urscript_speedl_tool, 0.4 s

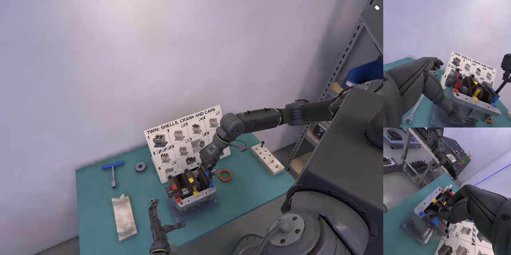R 42 696 450, -2 100 -1, -85 -2 -52, 3, tips 13 28 105, 13 50 106, 6 38 53, -9 36 47, -18 35 43. L -107 749 302, 51 36 78, 78 19 -59, 81, tips 12 25 95, 18 -104 95, 3 -104 96, -10 -104 93, -24 -101 75. Base. Camera 976, -3 72 70, 100 4 0

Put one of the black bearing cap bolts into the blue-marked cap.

speedl(in_tool([0.001, -0.001, 0.023, 0.00, 0.00, 0.00]), a=5) # right
rq_move(255) # right
set_thumb([0.000, 0.000, 0.000]) # right
set_index([0.000, 0.000, 0.000]) # right
set_middle([0.000, 0.000, 0.000]) # right
set_ring([0.000, 0.000, 0.000]) # right
set_little([0.000, 0.000, 0.000]) # right
speedl(in_tool([0.000, 0.000, 0.000, 0.00, 0.00, 0.00]), a=5) # left
rq_move(0) # left
set_thumb([0.000, 0.000, 0.000]) # left
set_index([0.000, 0.000, 0.000]) # left
set_middle([0.000, 0.000, 0.000]) # left
set_ring([0.000, 0.000, 0.000]) # left
set_little([0.000, 0.000, 0.000]) # left
set_base([0.000, 0.000, 0.000])
